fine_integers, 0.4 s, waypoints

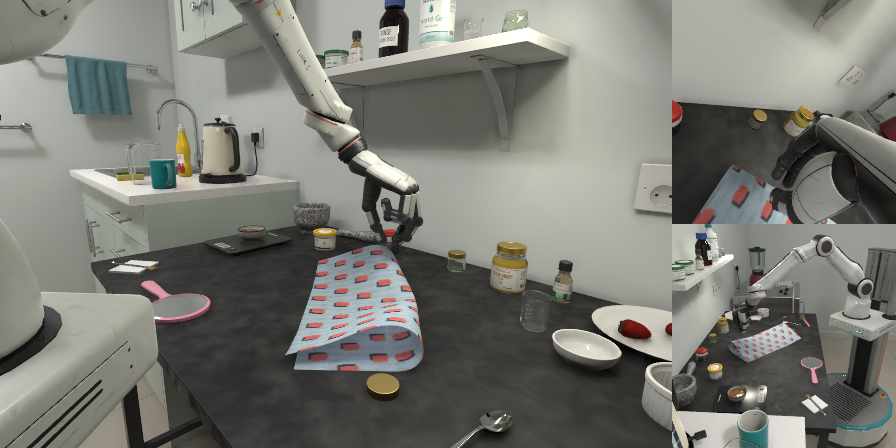R 654 -378 108, 1 0 -100, -2 -100 0, 9, tips 22 52 175, 33 83 177, 9 83 177, -14 57 92, -30 56 83. Camera -159 -312 320, 97 6 -22, 6 -100 0
65428,-37842,10807,31382,-323,158,921,2165,5230,17537,3306,8277,17735,911,8285,17713,-1424,5708,9152,-3021,5568,8269

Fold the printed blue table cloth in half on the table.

71072,-37901,6977,31366,-293,197,1614,2118,4783,17667,3345,8480,17867,911,8539,17846,-1422,5672,9405,-2996,5516,8451
